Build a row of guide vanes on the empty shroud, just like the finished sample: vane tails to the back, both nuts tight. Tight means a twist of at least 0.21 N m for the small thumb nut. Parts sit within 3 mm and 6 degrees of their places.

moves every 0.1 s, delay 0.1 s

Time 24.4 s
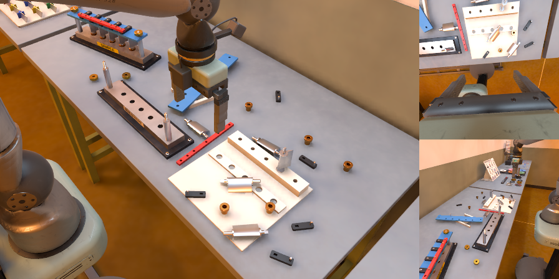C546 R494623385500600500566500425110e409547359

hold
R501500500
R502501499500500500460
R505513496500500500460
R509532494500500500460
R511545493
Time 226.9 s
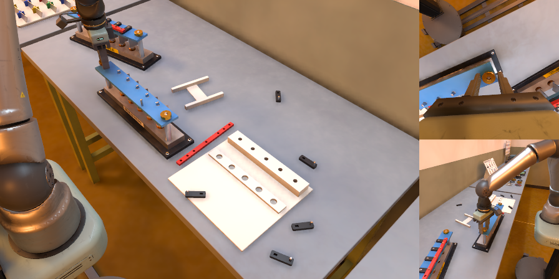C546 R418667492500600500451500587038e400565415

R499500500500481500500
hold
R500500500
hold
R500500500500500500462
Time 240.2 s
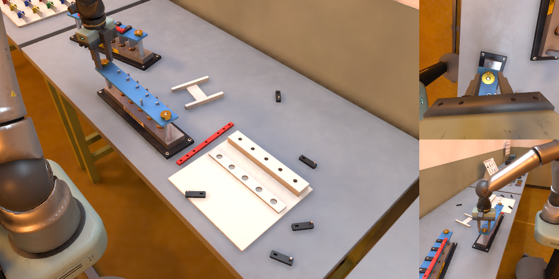C546 R418667493500600500544500590038e392567416

R500499500500446500500
R500500500500446500500
R501500500501459500500e510498499
R500500500501481500500
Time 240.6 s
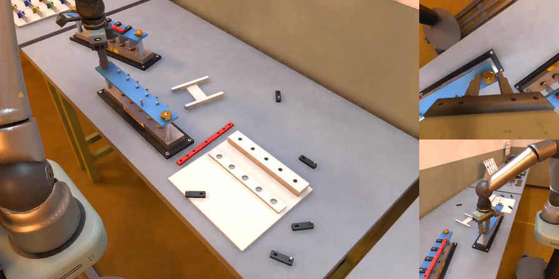C546 R418667492500600500465500594038e399565415

R499500500500496500500
hold
R500500500500501500462
hold
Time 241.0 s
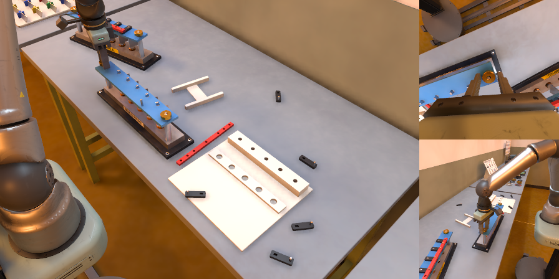C546 R418667492500600500457500590038e400565415

hold
hold
R500500501500512500500
R500500501500534500500
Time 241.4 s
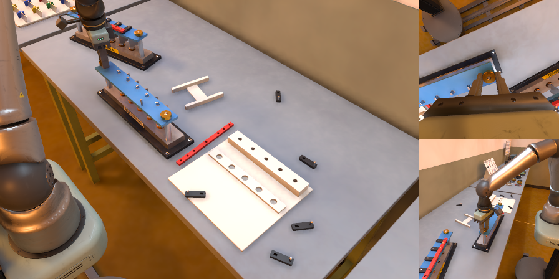C546 R418667492500600500460500592028e399565415

R500500501500549500500
R500500501500553500500e484504503
R500500501500554500500
R500500501500554500500
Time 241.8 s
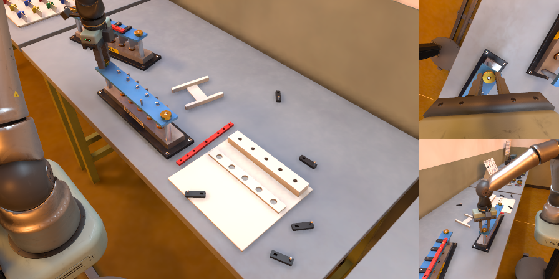C546 R418667492500600500531500595028e395566416

R500500502500554500500e483507503
R500500502500554500500
R500500502501554500500e482508504
R500500502501554500500
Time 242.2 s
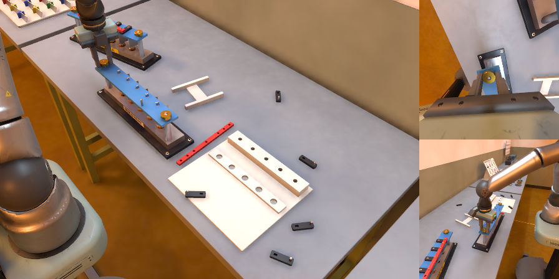C546 R418667492500600500595500532028e386569417

R501500502501554500500
R501500502501554500500e482511504
R501500502500554500500
R501500502500554500500
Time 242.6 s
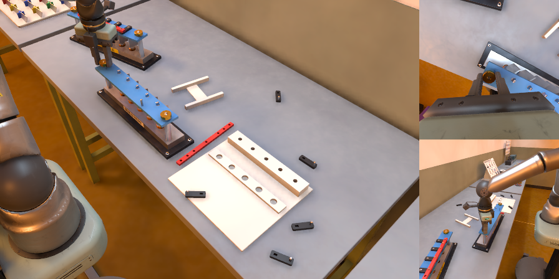C546 R417667492500600499592500462028e380572418

R501500502501554500500e481513505
R502500502501554499500
R502499502500554499500
R502499502500554499500e482516506
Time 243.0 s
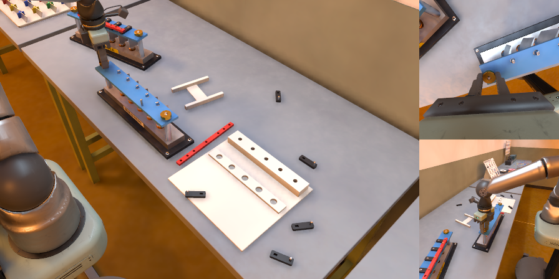C546 R417667492499600499524500403028e371579421

R502499501500554499500
R502499501500554499500e483518506
R502499501500554499500
R502499501500554499500
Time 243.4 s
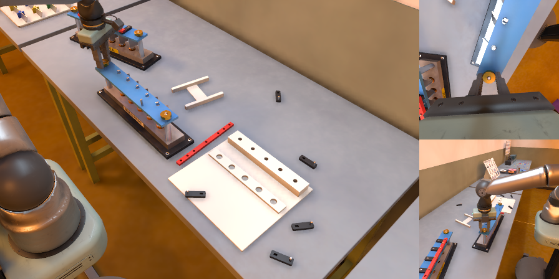C546 R417667492499600500454499411028e365584423

R502499501500554500500e486519506
R502499500500554500500
R501499500500554499500
R501499500500554499500e489519505
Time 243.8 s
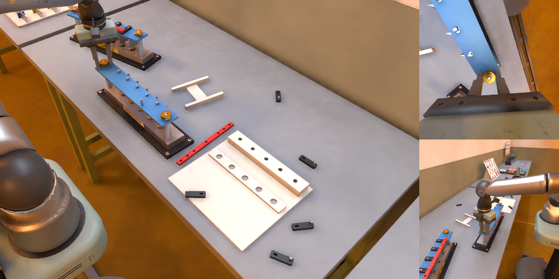C546 R418667492499600500401499484028e358594426

R501499500500542499500
R501499500500519499500
hold
hold
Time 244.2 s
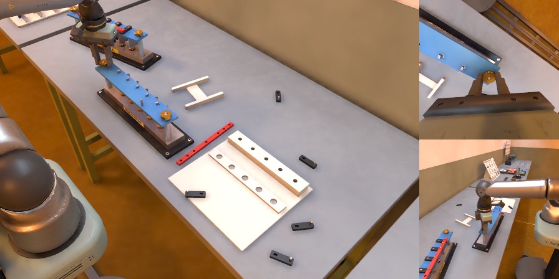C546 R418667492500600500402500522028e356598427

R500499500500500500515
R500499500500500500510
hold
hold
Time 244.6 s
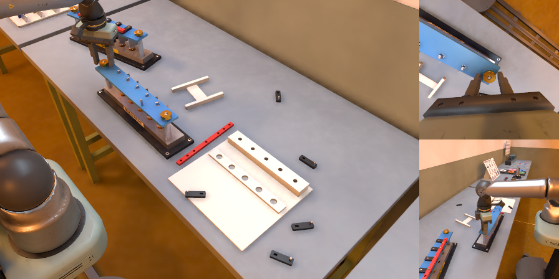C546 R418667492499600500403499522038e357597427

R500500500500496499500
R500500500500477499500
R500500500500457500500e507488497
R501500500500448500500
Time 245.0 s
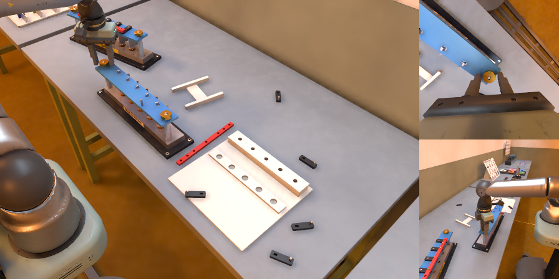C546 R418667492500600500400500497038e357596426

R500500500500446500500
R500500500500446500500e512483495
R500500500500447500500
R500500500500447500500e513484495
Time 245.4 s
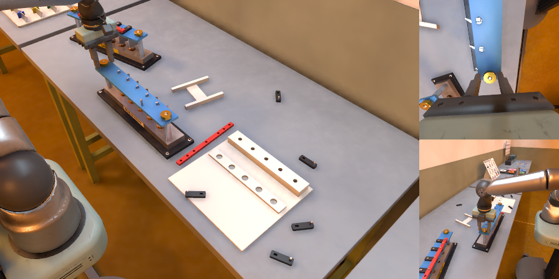C546 R418667493500600500435500424038e362589424

R501499500500446500500
R500500500500446500500
R499500500500446500500e514485495
R500500500500447499500
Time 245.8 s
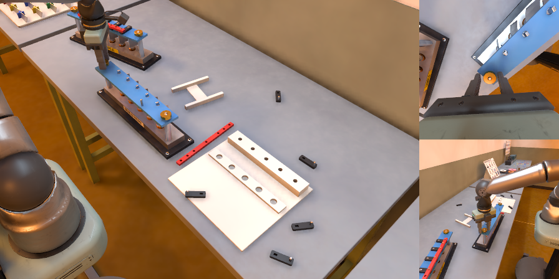C546 R418667492500600500523500403038e370579421

R500500500500447499500
R501499499500446500500e517487495
R500499500500446500500
R499500500500447500500
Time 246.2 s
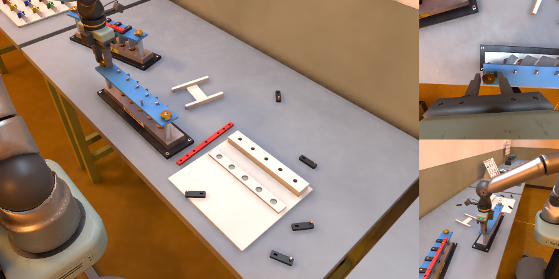C546 R418667492500600500582500443038e376575419

R500500500500447500500e517491497
R501500500500447500500
R500500500500446500500
R500499500500446500500e516493497
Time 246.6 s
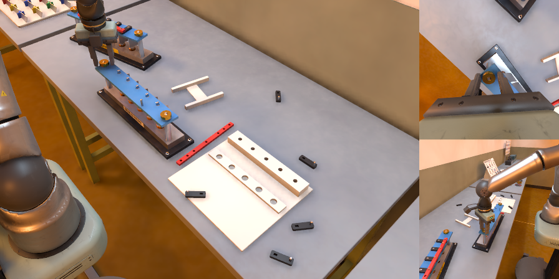C546 R418667492500600500598500522038e384570418

R500500500500447500500
R499500500500447499500
R501499500500446500500e514494497
R500500500500446500500
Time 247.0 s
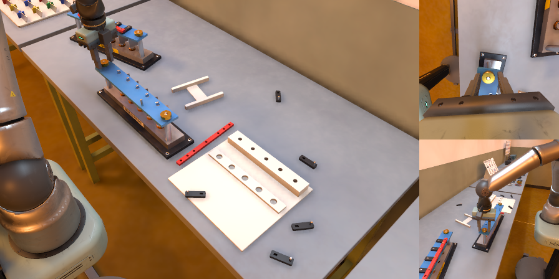C546 R418667492500600500550500587038e391567416

R500501500500447500500
R500500500500447500500
R500500500500450500500e511497498
R500500500500470500500
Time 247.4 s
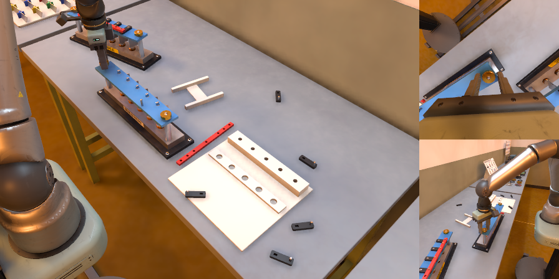C546 R418667492500600500470500595038e398565415

R499500500500490500500
hold
R500500500500500500462
hold
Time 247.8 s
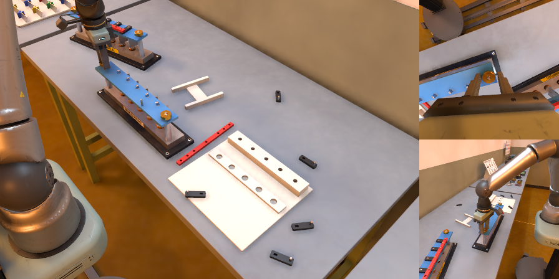C546 R418667492500600500453500588038e400565415

hold
hold
R500500501501504500500
R500500501501523500500
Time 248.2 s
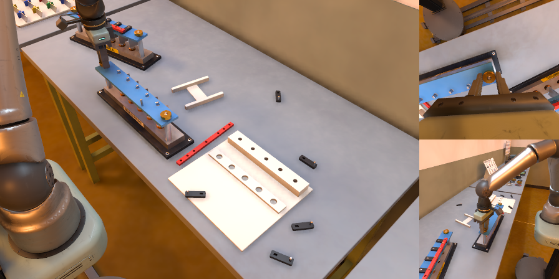C546 R418667492500600500454500589029e400565415

R500500501500544500500
R500500501500552500500e485504502
R500500501500554500500
R500500501500554500500
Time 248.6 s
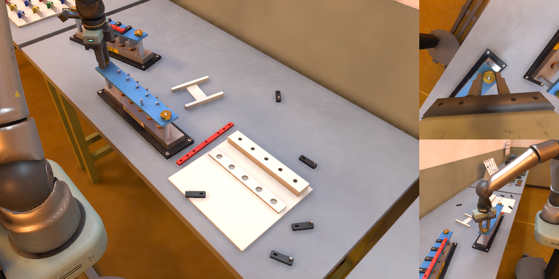C546 R418667492500600500517500599029e396565416

R500499501500554500500e483506503
R500499502500554500500
R500499502500554500500
R500499502501554500500e482508503
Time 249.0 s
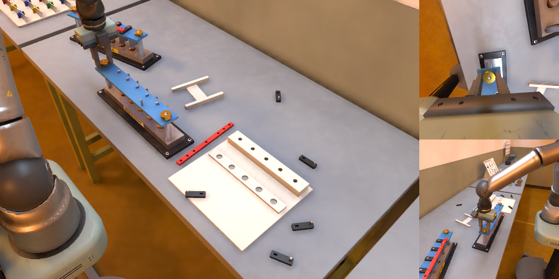C546 R418667492500600499584500554029e389568417

R500499502501554500500
R501499502501554500500
R501499502500554500500e481511505
R501499502500554500500
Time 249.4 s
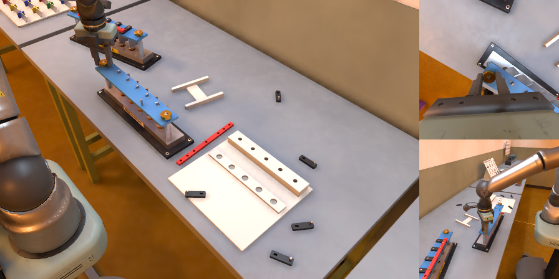C546 R418667492499600500597501475029e382571418

R501499502501554499500
R501499502501554499500e481513505
R501499502500554499500
R501499501500554500500e482516506
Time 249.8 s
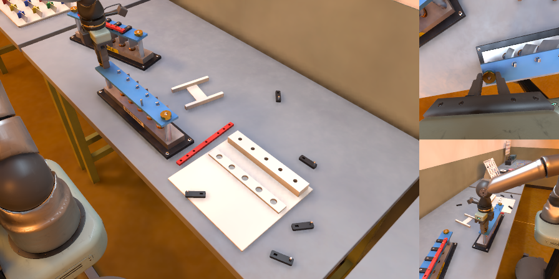C546 R417667492500600500547500412029e373576420

R501499501501554500500
R501499501500554499500
R501499501500554500500e484518506
R501499501500554500500
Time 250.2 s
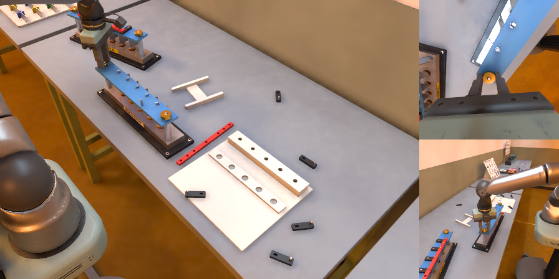C546 R418667492500600500466500406029e366583422

R501499501500553499500
R501499501500553499500e487519505
R501499501500554500500
R501499501500554500500e489519506
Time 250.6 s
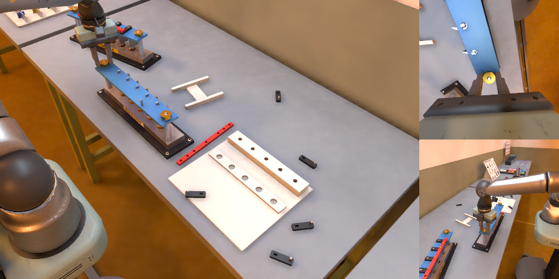C546 R418667492500600500408499461028e360591425

R501499501500550499500
R501499501500531499500
hold
hold
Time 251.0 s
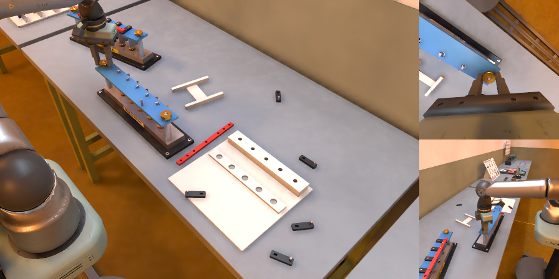C546 R418667492500600499402500518028e357597427

hold
R501499501501500500514
R501499501501500500510
hold
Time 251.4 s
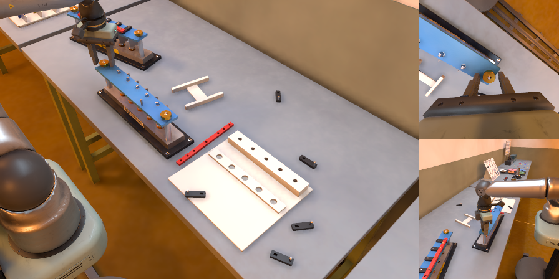C546 R418667492499600500402499518040e357597427

hold
R500500500500488499500
R500500500500466499500e504491497
R500500500500451500500
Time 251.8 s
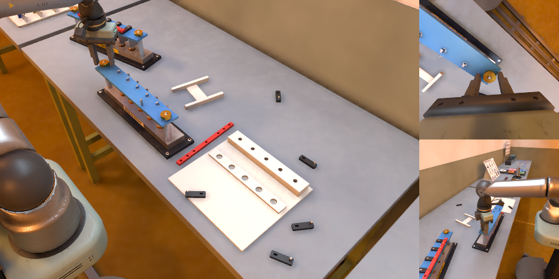C546 R418667492500600500400500503038e357597426

R500500500500447500500e511483495
R500500500500446500500
R500500500500446500500e512483495
R500499500500446500500
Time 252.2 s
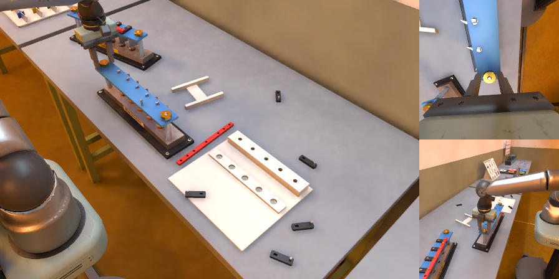C546 R418667492500600500430500429038e361589424

R499500500500447500500e513484495
R500500500500447500500
R500500500500446500500
R500499500500446500500e515486495
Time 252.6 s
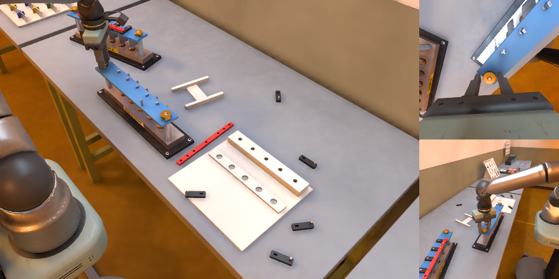C546 R418667492500600500506500400038e368582422

R500500500500447500500
R500500500500447500500
R501499500500446500500e517487496
R500500500500446500500
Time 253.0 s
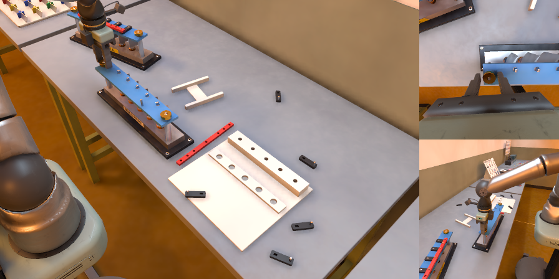C546 R418667492500600500578500437038e375575420

R499500501500447500500
R501500500500447500500e516491496
R500500500500447500500
R499500500500447500500
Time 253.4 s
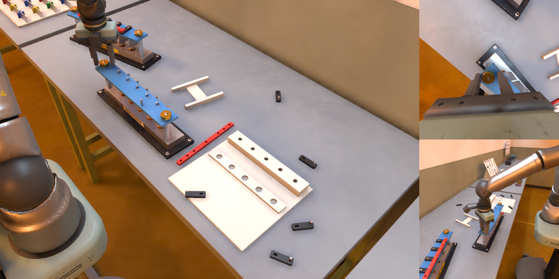C546 R418667492500600500599500515038e383570418

R501499500501446500500e515493496
R500500500500446500500
R499500500500447499500
R501499500501447500500
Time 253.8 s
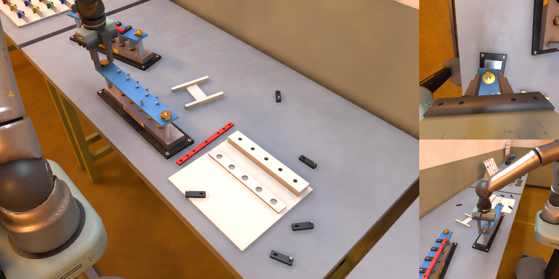C546 R418667493500600500555500584038e390567417

R500500499500446500500e514495498
R500500500500447500500
R499500500500447500500
R501500500500459500500
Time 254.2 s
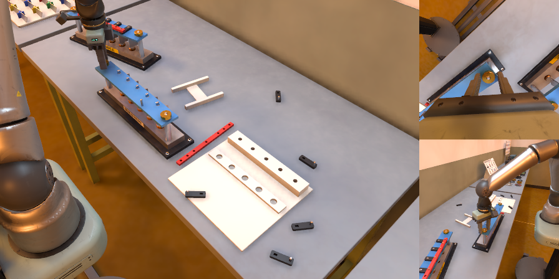C546 R418667492500600500475500597038e397565416

R500500500500481500500e502500499
hold
R500500500500500500500
R501500500500500500462
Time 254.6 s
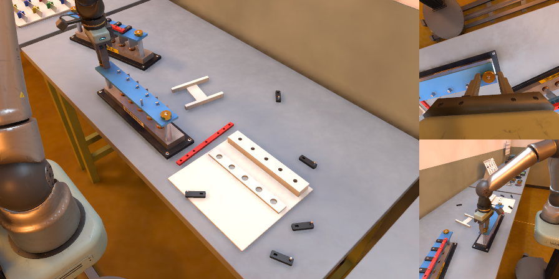C546 R418667492500600500450500587038e400565415

hold
hold
hold
R499500500500513500500
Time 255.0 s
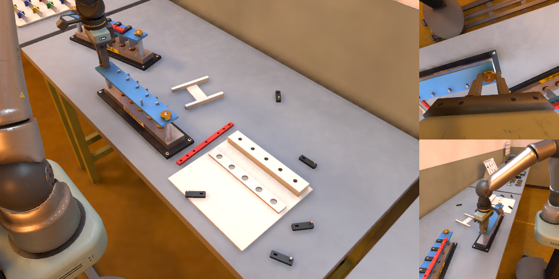C546 R418667492500600500450500586029e400565415

R499500500500534500500
R499500500500549500500
R499500501500553500500e484504502
R499500501500553500500
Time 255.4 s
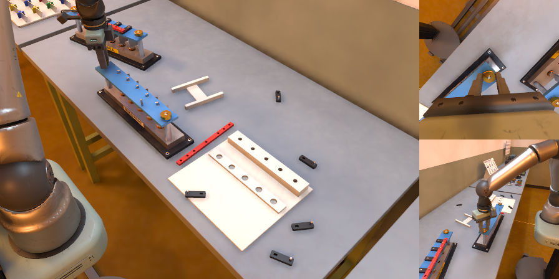C546 R418667492500600500503500600029e397565415

R499500501500554500500e483505503
R499500502500554500500
R499500502500553500500e483507503
R500500502501553500500
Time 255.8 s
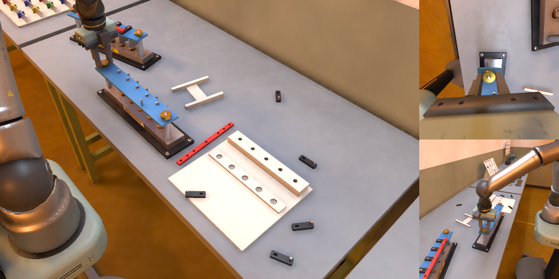C546 R418667492500600499576500565029e390567417

R500500503501554500500e483508503
R500500503501554500500
R500500503501554500500e481510504
R501500503501554500500
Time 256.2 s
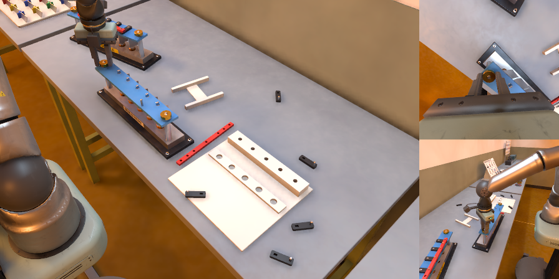C546 R418667492500600499599500489029e383571418

R501500503501553499500
R502500503501553499500e481513505
R502499502501554500500
R502499502500554500500e482516506
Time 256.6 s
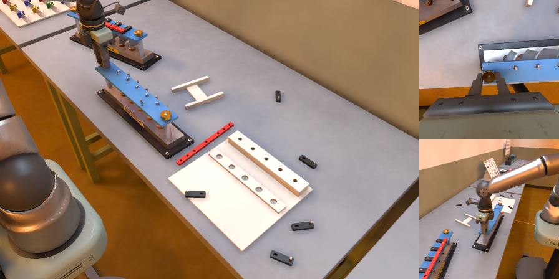C546 R417667492500600499559500419029e374576420

R502499502500554499500
R502499502500554499500
R502499501500553499500e484517505
R502499501500554499500
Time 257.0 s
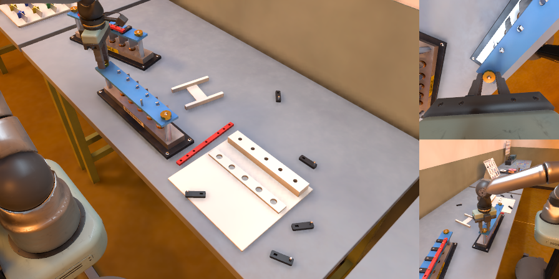C546 R417667492499600499481499402029e367582422

R501499501500554499500
R501500501501554500500e486518506
R501500501501554500500
R501500501500554500500e488519506
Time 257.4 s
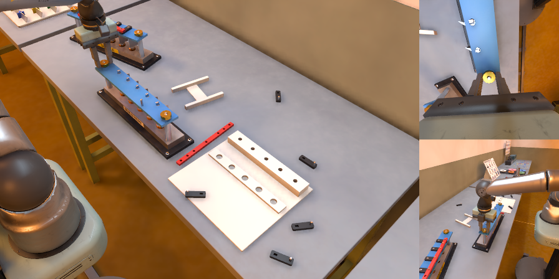C546 R418667492500600500415500448030e361590424

R501500501500554500500
R501500501500542499500
R501500500500520500500
R500501500500505500500
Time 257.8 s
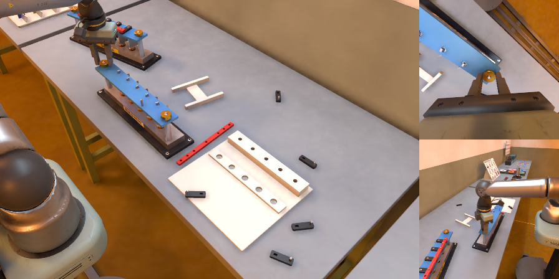C546 R418667493500600500401500513030e357597427

hold
hold
R500501499500515500500e497508502
R500501499500529500500
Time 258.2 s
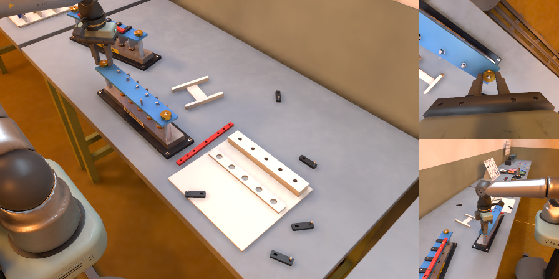C546 R418667493500600500402500518029e357597427

R500500500500533500500
R500500500500532500500
R500500500500520500500
R500500500500507500500
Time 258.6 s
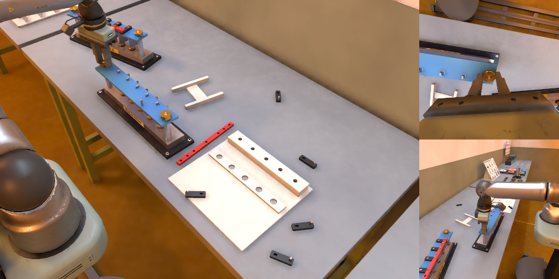C546 R418667492500600500420500560029e355601428

Re499504502
hold
hold
R500500500500500500515
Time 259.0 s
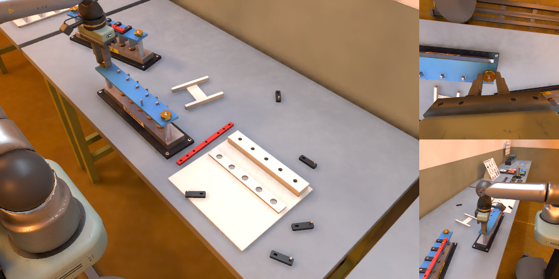C546 R418667492500600500421500562028e354602428

R500500500500500500510
hold
hold
R500500500500496500500
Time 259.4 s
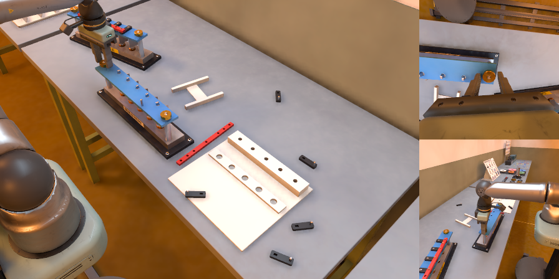C546 R418667492500600500421500562038e354602428

R500500500500477500500
R500500500500457500500e505487496
R500500500500448500500
R500500500500446500500
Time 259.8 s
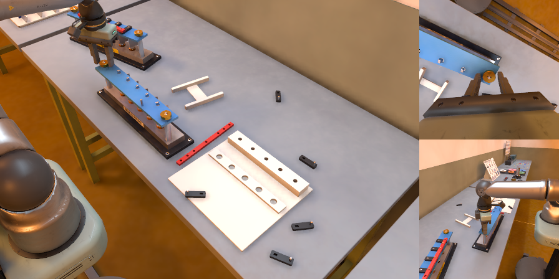C546 R418667492500600500402500521038e356599427

R500500500500446500500e509484495
R500500500500450500500
R500500500500470500500
R501499500500490500500
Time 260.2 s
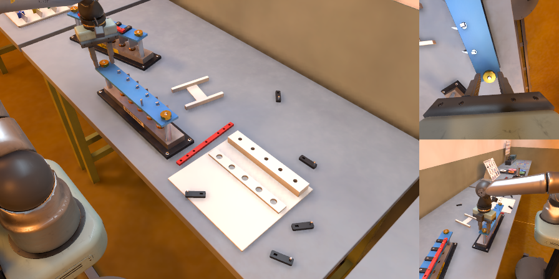C546 R418667492500600500415500448038e360592425

R500500500
R500500500500500500462
hold
hold
